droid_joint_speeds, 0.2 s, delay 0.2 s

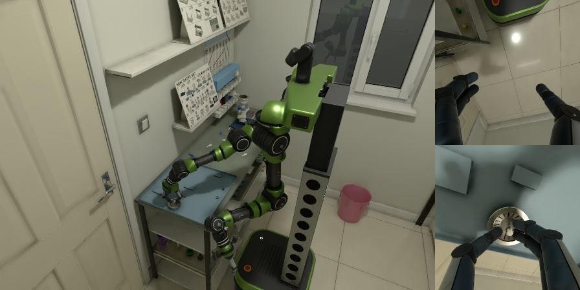R joints -48 55 24 -18 -46 -148, 572 288 817, -6 -3 -100, -90 -42 7, 17, tips 0 -17 146, 12 17 146, -12 16 147. L joints 58 -17 114 -40 -103 -85, 162 478 752, 0 0 -100, -94 34 0, 98, tips 0 58 146, 12 -57 147, -12 -57 147. Torso joints 598. Base. Camera -173 1217 1980, 37 -74 -56, -89 -45 0

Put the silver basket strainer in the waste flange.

[0.00, 0.00, 0.00, 0.00, 0.00, 0.00, 0.99, 0.000, 0.022, 0.000, 0.000, -0.017, 0.000, 0.000, -0.021, 0.000, 0.00, 0.00, 0.00, 0.00, 0.00, 0.00, 0.22, 0.000, 0.000, 0.000, 0.000, 0.000, 0.000, 0.000, 0.000, 0.000, 0.000, 0.000, 0.000, 0.00]
